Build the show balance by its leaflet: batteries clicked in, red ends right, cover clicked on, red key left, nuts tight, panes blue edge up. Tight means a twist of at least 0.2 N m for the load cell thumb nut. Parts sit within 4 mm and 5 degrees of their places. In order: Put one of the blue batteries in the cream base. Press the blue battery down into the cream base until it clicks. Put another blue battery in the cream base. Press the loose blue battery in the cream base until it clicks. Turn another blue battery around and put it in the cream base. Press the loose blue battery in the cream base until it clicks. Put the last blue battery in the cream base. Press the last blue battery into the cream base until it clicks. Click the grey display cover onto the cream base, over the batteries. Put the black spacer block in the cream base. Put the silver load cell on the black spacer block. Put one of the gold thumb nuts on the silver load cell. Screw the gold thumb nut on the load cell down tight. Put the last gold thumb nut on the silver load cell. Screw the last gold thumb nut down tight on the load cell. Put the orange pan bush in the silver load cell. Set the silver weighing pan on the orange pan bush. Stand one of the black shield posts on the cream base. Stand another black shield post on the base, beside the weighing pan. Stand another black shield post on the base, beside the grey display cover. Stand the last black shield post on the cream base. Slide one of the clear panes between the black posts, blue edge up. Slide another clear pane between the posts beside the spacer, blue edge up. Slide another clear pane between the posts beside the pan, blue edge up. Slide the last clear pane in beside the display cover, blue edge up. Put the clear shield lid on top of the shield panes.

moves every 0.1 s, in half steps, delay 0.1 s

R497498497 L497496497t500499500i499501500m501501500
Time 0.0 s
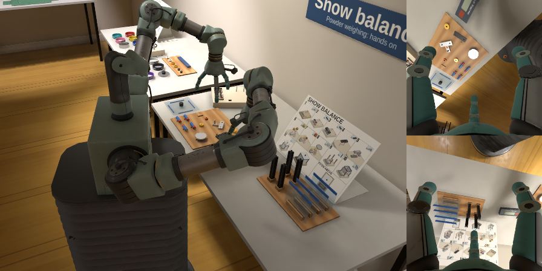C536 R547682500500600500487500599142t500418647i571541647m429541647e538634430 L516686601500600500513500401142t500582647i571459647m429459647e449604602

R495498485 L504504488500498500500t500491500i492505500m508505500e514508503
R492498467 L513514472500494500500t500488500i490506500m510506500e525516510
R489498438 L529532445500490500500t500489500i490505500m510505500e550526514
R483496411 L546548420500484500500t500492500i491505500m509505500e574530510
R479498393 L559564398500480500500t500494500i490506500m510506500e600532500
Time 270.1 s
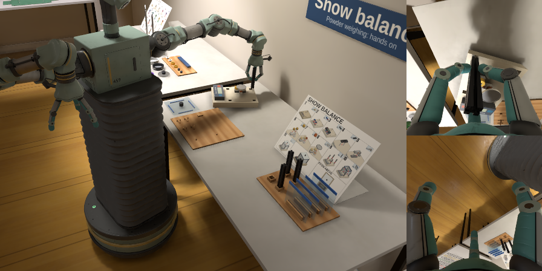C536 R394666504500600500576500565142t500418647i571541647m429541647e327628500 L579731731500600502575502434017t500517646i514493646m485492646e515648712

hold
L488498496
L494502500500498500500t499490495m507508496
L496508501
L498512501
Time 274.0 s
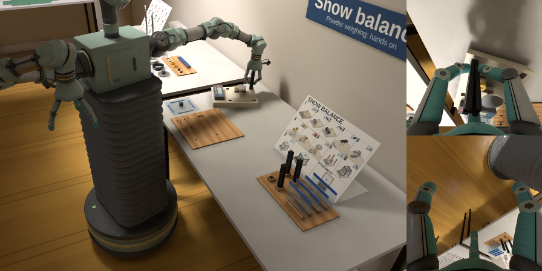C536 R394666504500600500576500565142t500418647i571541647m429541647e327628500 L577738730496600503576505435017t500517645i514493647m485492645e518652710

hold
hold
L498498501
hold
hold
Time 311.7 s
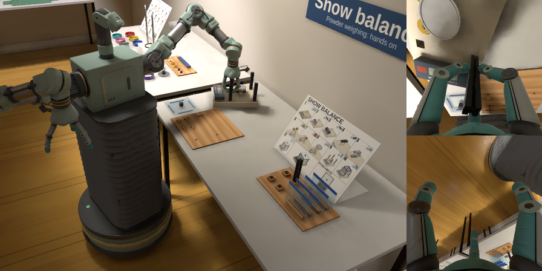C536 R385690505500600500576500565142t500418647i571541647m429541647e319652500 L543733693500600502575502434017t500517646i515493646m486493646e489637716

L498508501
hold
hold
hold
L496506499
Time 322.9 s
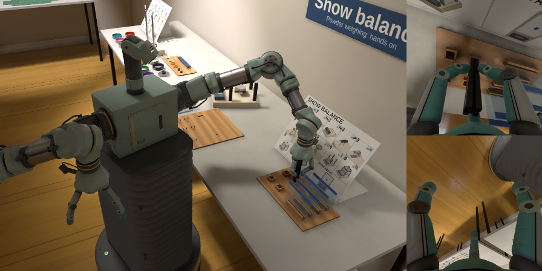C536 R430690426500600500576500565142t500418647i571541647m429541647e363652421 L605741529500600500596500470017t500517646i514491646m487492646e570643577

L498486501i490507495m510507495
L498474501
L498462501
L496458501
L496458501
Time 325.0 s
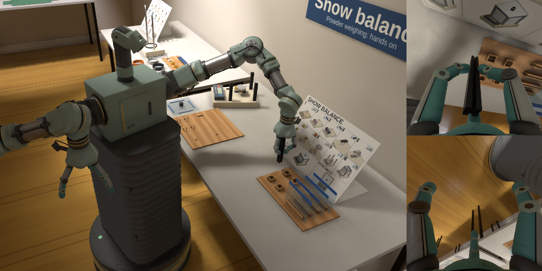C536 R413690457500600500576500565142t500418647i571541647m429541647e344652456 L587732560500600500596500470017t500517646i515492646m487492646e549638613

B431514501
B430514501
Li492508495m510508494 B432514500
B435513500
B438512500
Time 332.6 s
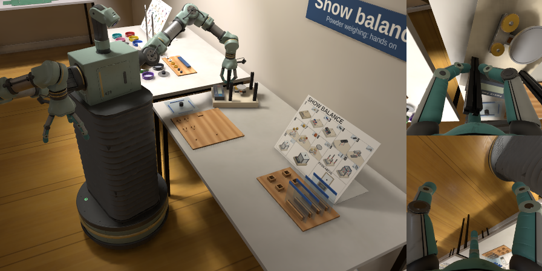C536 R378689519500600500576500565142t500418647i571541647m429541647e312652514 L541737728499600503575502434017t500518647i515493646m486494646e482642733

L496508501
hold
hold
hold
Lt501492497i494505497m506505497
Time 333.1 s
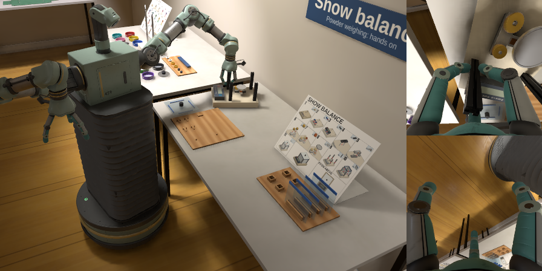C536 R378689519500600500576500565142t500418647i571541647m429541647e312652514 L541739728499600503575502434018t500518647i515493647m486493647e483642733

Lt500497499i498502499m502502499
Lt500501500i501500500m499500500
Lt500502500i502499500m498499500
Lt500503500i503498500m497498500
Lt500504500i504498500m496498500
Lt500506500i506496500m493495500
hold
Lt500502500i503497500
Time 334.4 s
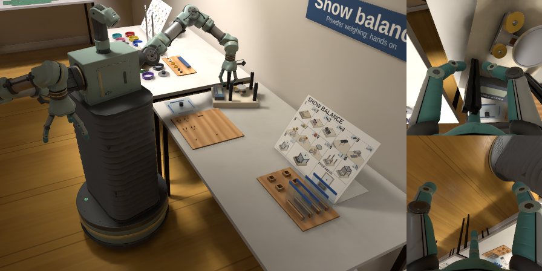C536 R378689519500600500576500565142t500418647i571541647m429541647e312652514 L541737728499600503575502434036t500526647i523487647m478487647e482641733

L497420499
L497412499
L497412499t500495500i496502500m504502500
L499418496500498500500t500494500i495502500m504503500
L499426485500496500500t500494500i495502500m504503500
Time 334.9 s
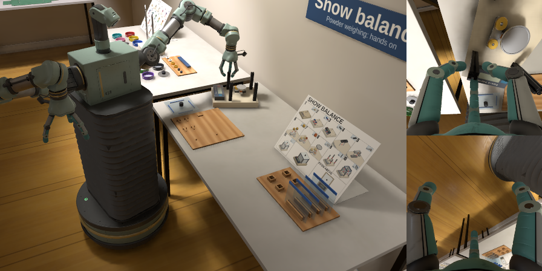C536 R378689519500600500576500565142t500418647i571541647m429541647e312652514 L541721727499600503575502434032t500523647i521488647m479488647e477633732

L502446453500486500500t500497499i497501499m502502499
L508468414500474500500t500494497i493504497m507504497
L512490379499462498500t500499500i499501500m502501500
L515504357499456498500t500501501i500500501
L518510347497452499500
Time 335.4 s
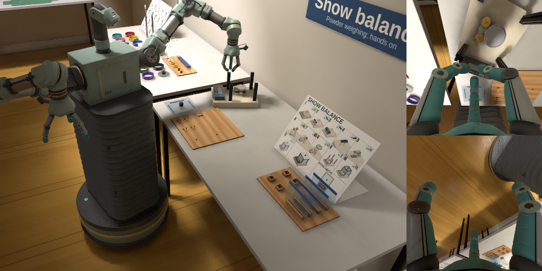C536 R378689519500600500576500565142t500418647i571541647m429541647e312652514 L543712712499600503585502447019t500517646i515491646m485491646e481628725

L516512343497452499500
L516512343497450499500e568516446
L516512343497450497500
L516512343497450497500
L516512343497450497500
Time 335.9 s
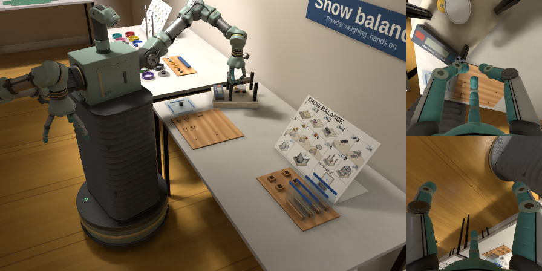C536 R378690519500600500576500565142t500418647i571541647m429541647e312652514 L547715678499600502598501480022t500519647i516490647m484491646e495630713

L516512343497450499500
L516510343497450499500
L516510343497452499500
L516510343497452497500
L516510348497452497500
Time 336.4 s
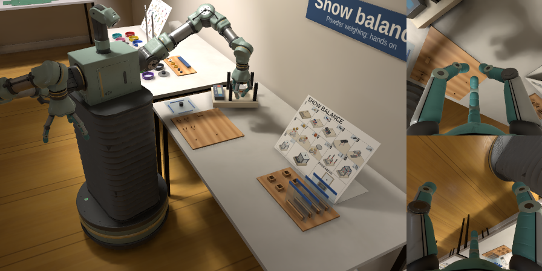C536 R378690519500600500576500565142t500418647i571541647m429541647e312652514 L551718645499600502599500517022t500519647i516490647m484491646e509631688

L516510356497456497500
L512508385496464499500
L509506418496474499500
L503500456
hold
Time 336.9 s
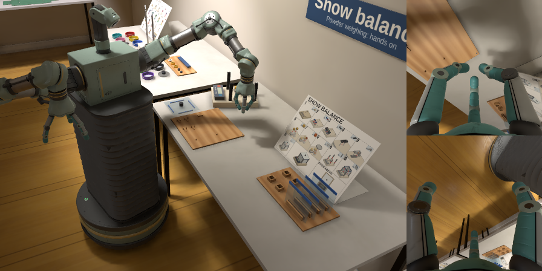C536 R378690518500600500576500565142t500418647i571541647m429541647e311652514 L554721619499600501590500543022t500519647i516490647m484491646e513632668

hold
hold
L500498500
hold
B501500500
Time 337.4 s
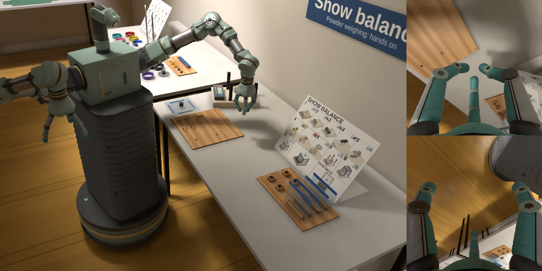C536 R378690519500600500576500565142t500418647i571541647m429541647e311652514 L554721618500600500590500544022t500519647i516490647m484491646e513632667

B505499500
B511498500
B517496500
B523495500
B529494500
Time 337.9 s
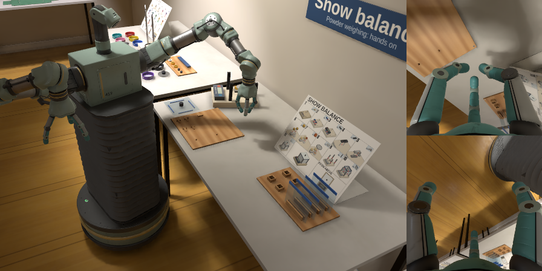C536 R381689514500600500576500565142t500418647i571541647m429541647e315652508 L557721613500600500590500544022t500519647i516490647m484491646e517632660

B534493500
B539492500
B543492500
B547491500
B551490500
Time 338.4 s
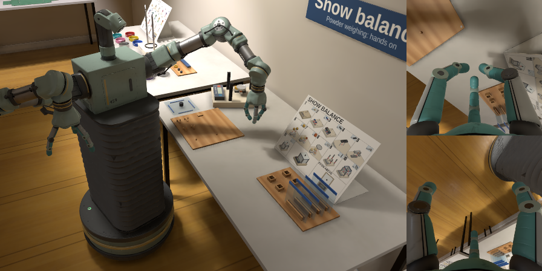C536 R391690496500600500576500565142t500418647i571541647m429541647e326652489 L567721595500600500590500544022t500519647i516490647m484491646e527632642

B554489500
B556488500
B559488500
B560488499
B561488499
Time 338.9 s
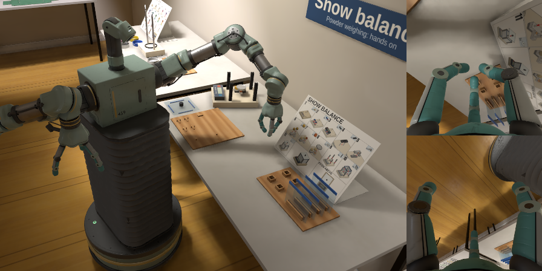C536 R406690470500600500576500565142t500418647i571541647m429541647e341652462 L582721568500600500590500544022t500519647i516490647m484491646e542632615

B561488500
B561488500
B560488500
B559488500
B557488500
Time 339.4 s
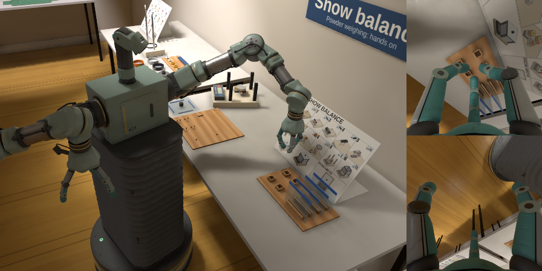C536 R422690441500600500576500565142t500418647i571541647m429541647e357652434 L598721539500600500590500544022t500519647i516490647m484491646e559632586

B554489500
B551490500
B548490499
B544491499
B539492500
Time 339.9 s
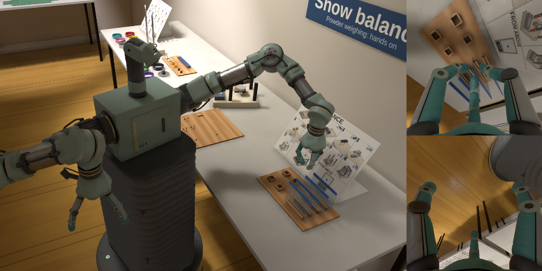C536 R435690416500600500576500565142t500418647i571541647m429541647e369652410 L612721514500600500590500544022t500519647i516490647m484491646e572632562

B534493500
B528494500
B523496500
B517497500
B512498500
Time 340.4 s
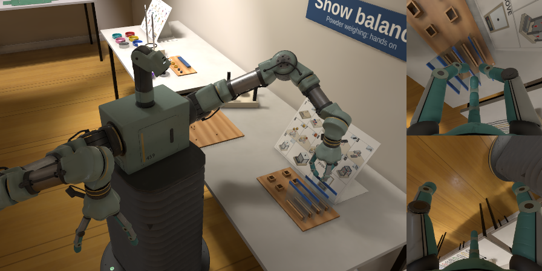C536 R443690402500600500576500565142t500418647i571541647m429541647e376652397 L620721500500600500590500544022t500519647i516490647m484491646e579632550

hold
hold
hold
hold
hold
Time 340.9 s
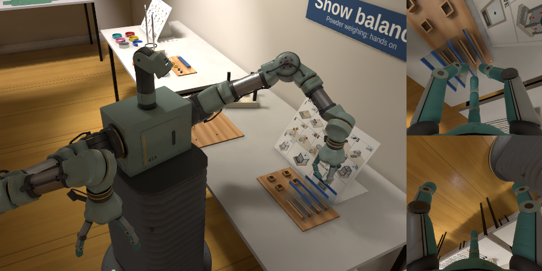C536 R444689401500600500576500565142t500418647i571541647m429541647e377652396 L621721499500600500590500544022t500519647i516490647m484491646e580632549

hold
hold
hold
hold
L505516513
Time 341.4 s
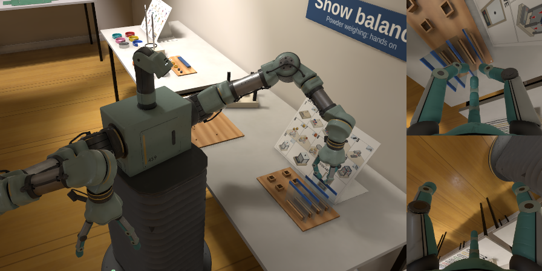C536 R444690400500600500576500565142t500418647i571541647m429541647e377652396 L621721499500600500590500544022t500519647i516490647m484491646e580632548

L511536519
L512560521
L510570516
L503568509
L499558504
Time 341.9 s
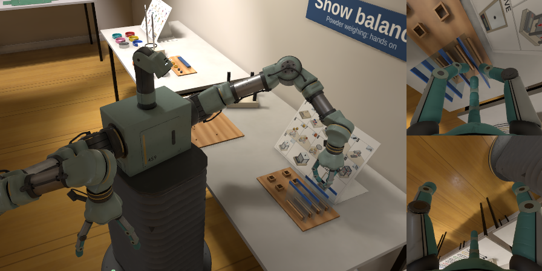C536 R444690400500600500576500565142t500418647i571541647m429541647e377652396 L623731502500600500590500544022t500519647i516490647m484491646e583638548

L498536501
hold
L498502501
Lt500495500i496502500m503502500
Li496503500m504502500
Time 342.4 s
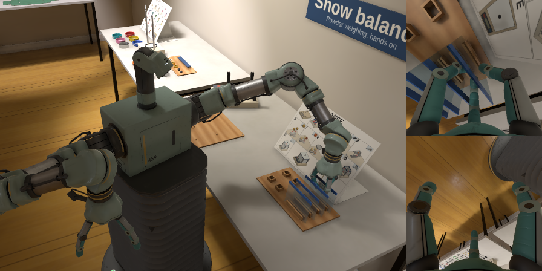C536 R444690400500600500576500565142t500418647i571541647m429541647e377652396 L623738502500600500590500544022t500519647i516490647m484491646e584641548

Lt500494500i495503500m504502500
Lt500494500i495503500m504502500
Lt500495500i495503500m504502500
Lt500494500i495503500m504503500
Lt500499500i494503500m505503500
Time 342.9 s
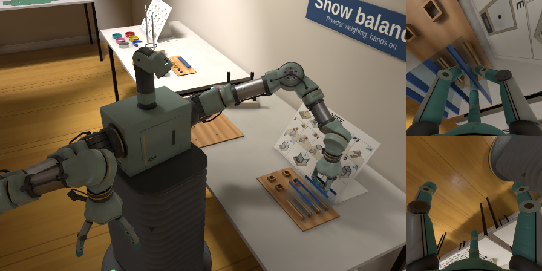C536 R444690400500600500576500565142t500418647i571541647m429541647e377652396 L623738502500600500590500544007t500511647i510494647m489494647e584641548

Lt500500499i494504499m500500499
Lt500494497i495504496m504503497
Lt500489495i492506494m508505495
Lt500486493i487509490m513508492
hold
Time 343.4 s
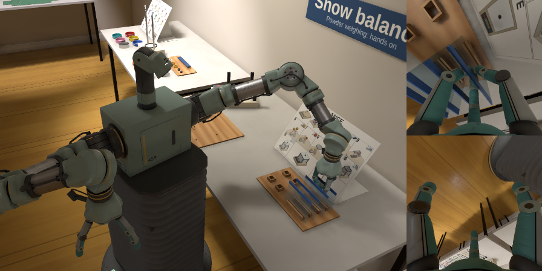C536 R444690400500600500576500565142t500418647i571541647m429541647e377652396 L623738502500600500590500544002t500509647i506494647m492494646e584641548

hold
hold
L498480501
L498462501
L498448501
L496448501
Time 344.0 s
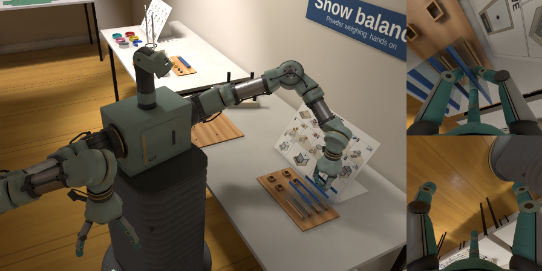C536 R444690400500600500576500565142t500418647i571541647m429541647e377652396 L623733502500600500590500544001t500509647i506495646m493495645e583638548

L497462503
hold
hold
hold
hold
hold
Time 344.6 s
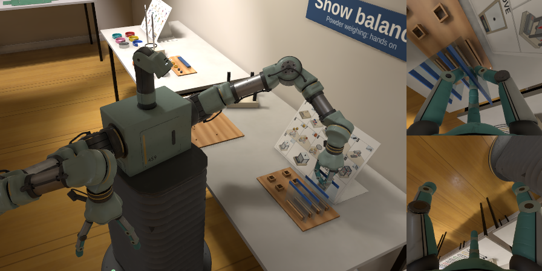C536 R444690400500600500576500565142t500418647i571541647m429541647e377652396 L623729502500600500590500544001t500509647i506495646m493495645e582636549

B498501500
B491503500
B480505500
B470508500
B460511500
B452513500
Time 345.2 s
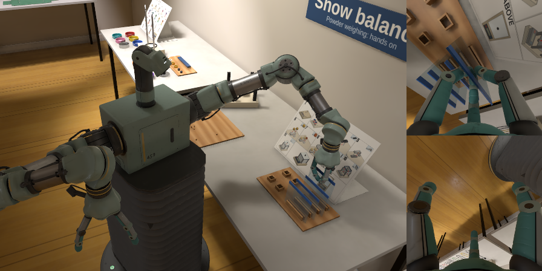C536 R440690409500600500576500565142t500418647i571541647m429541647e372652408 L619729510500600500590500544001t500509647i506495646m493495645e576636561

B445515500
L500498500 B440516500
B436517500
B434518500
B433519500
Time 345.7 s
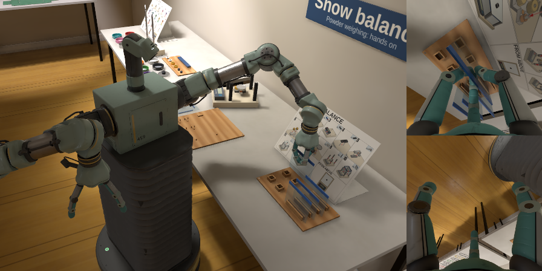C536 R426690438500600500576500565142t500418647i571541647m429541647e358652438 L605729540500600500590500544001t500509647i506495646m493495645e562636591

B435518500
B438517500
B443515500
B450514500
B458512500
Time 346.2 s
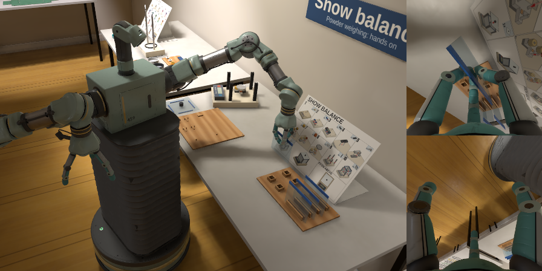C536 R412689470500600500576500565142t500418647i571541647m429541647e344652467 L590729571500600500590500544001t500509647i506495646m493495645e548636620

B466509500
B476506500
B487504500
hold
hold
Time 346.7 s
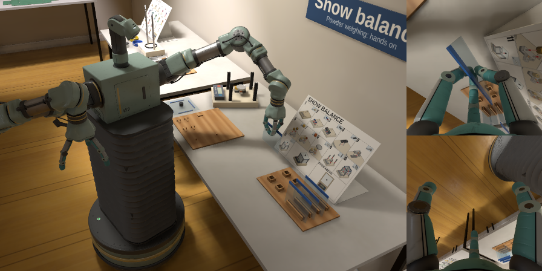C536 R406689482500600500576500565142t500418647i571541647m429541647e339652478 L584729584500600499590500544001t500509647i506495646m493495645e544637630

hold
hold
hold
hold
hold
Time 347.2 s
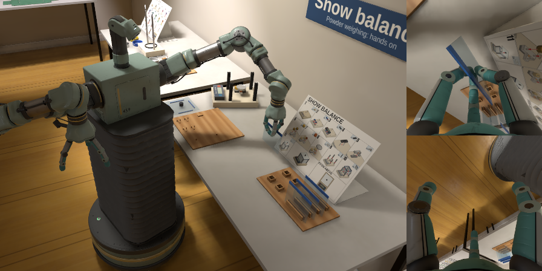C536 R406689482500600500576500565142t500418647i571541647m429541647e339652478 L585729583500600500590500544001t500509647i506495646m493495645e543636630

hold
hold
hold
hold
L493490522500502500500
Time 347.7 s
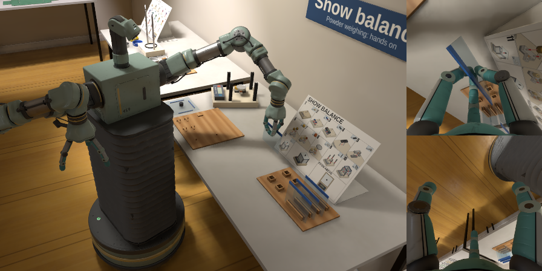C536 R406690482500600500576500565142t500418647i571541647m429541647e339652478 L585729583500600500590500544001t500509647i506495646m493495645e543636630

L486482545500504500500
L476470581500508500500
L467462610499512498500
L461456629499514498500
L458452638500514500500
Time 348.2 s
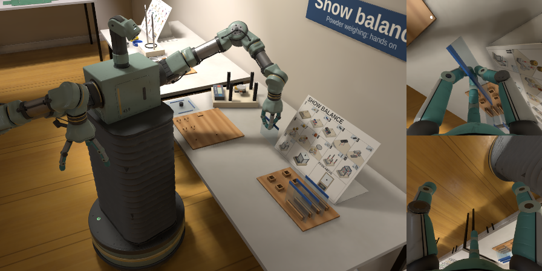C536 R406690482500600500576500565142t500418647i571541647m429541647e339652478 L581724597501600499592500539001t500509647i506495646m493495645e538631648

L461452641502514499500
L465452644502514499500
L470452647502514499500
L475452649503514501500
L481452649503514501500
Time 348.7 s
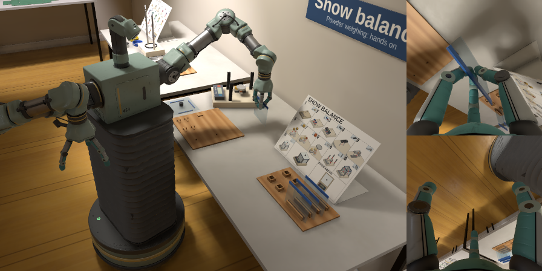C536 R406690482500600500576500565142t500418647i571541647m429541647e339652477 L574714627502600499596499529001t500509647i506495646m493495645e523627674

L486452651504514501500
L493452651504514499500
L500452653504514499500
L504452654502514499500
L510454652502512499500
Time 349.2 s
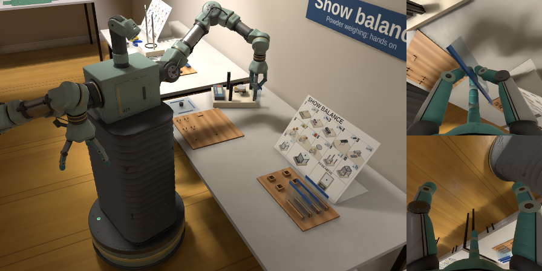C536 R406689482500600500576500565142t500418647i571541647m429541647e339652477 L572705659502600500598498519001t500509647i506495646m493495645e508624686

L514454652502512499500
L517456649502512499500
L519456648502512499500
L518458646502512499500
L517470632502512499500
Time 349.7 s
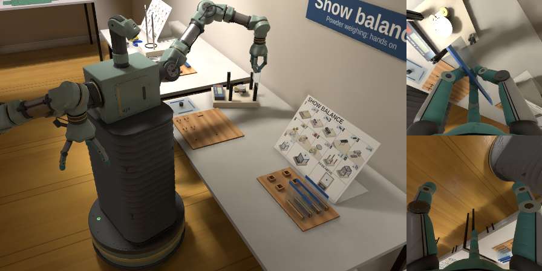C536 R406689482500600500576500565142t500418647i571541647m429541647e339652477 L576696691502600499599498510001t500509647i506495646m493495645e506626690

L513486612502512499500
L509508580
L504524554
L501536527502502499500
L498536513
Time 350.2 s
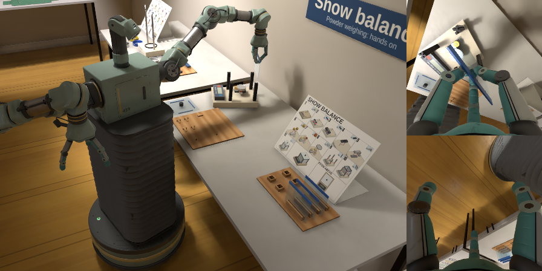C536 R406689482500600500576500565142t500418647i571541647m429541647e339652477 L579697711502600499600498504001t500509647i506495646m493495645e510633692

L498524505
hold
L498500501
hold
hold
L490496501499498496500
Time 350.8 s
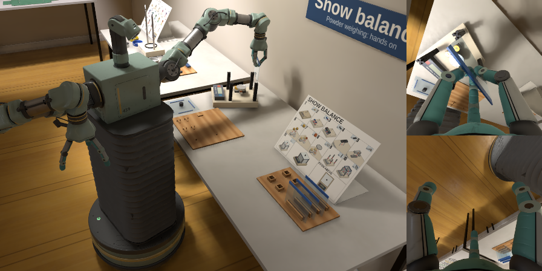C536 R406689482500600500576500565142t500418647i571541647m429541647e339652477 L579701712502600500600498503001t500509647i506495646m493495645e510635693

L482496502
L482496502499498496500
hold
L496504499
L497510499
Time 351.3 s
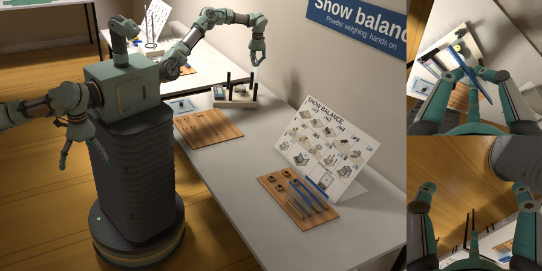C536 R406689482500600500576500565142t500418647i571541647m429541647e339652477 L577701712504600499600496505001t500509647i506495646m493495645e507634694

L498514501
L498514501
hold
hold
hold
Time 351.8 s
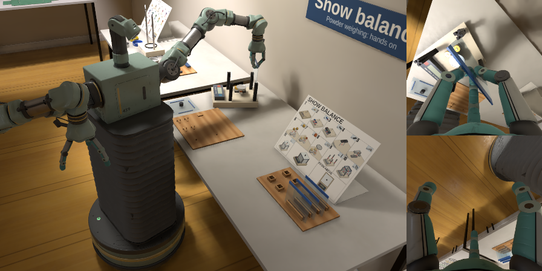C536 R406689482500600500576500565142t500418647i571541647m429541647e339652477 L577704712504600499600496505001t500509647i506495646m493495645e507635695

hold
L496514499
L496530501
L498544501
L498550501
L498552501
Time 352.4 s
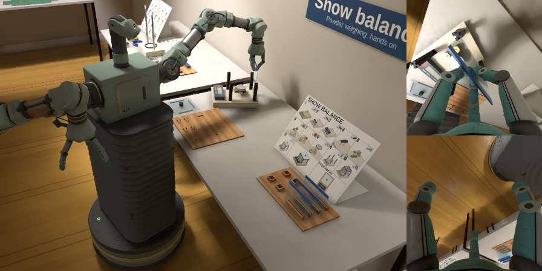C536 R406689482500600500576500565142t500418647i571541647m429541647e339652477 L577710712504600499600496504001t500509647i506495646m493495645e508638696

L496552499
L497552499
L498550501e502530512
L498552501
L497550499
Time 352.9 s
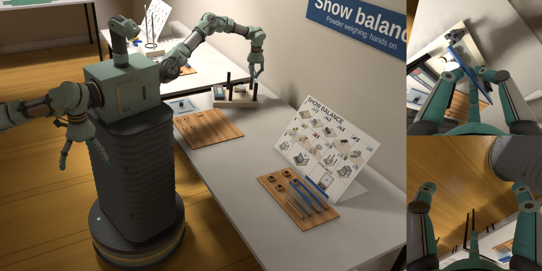C536 R406689482500600500576500565142t500418647i571541647m429541647e339652477 L577722712504600499600496505001t500509647i506495646m493495645e509644699

L498542501
L498532501
hold
hold
hold
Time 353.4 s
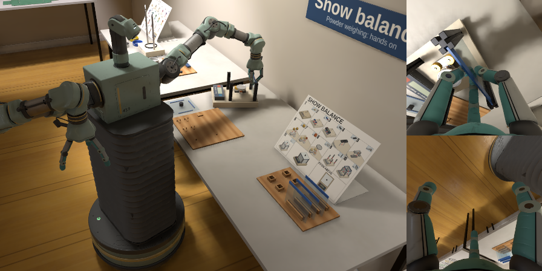C536 R406689482500600500576500565142t500418647i571541647m429541647e339652477 L577730712504600499600496505001t500509647i506495646m493495645e510647699

L496498499t500491496i491507494m509506495
Lt500497498i497502498m503502498
Lt500501500i501500500m499500500
L498498501t500502500i502499500m498499500
Lt500503500i503499500m497499500
Lt500504500i504498500m496498500
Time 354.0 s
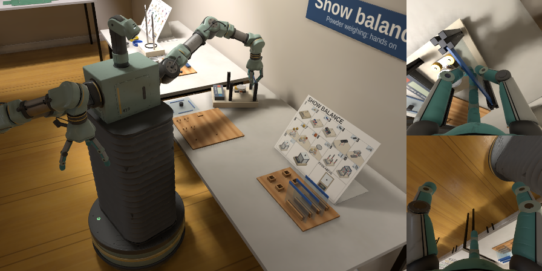C536 R406689482500600500576500565142t500418647i571541647m429541647e339652477 L577730712504600499600496505005t500511647i507494647m492493646e510647699

Lt500509500i509496500m491496501
Lt500507500i508497500m493497501
hold
hold
L498494501i501500500
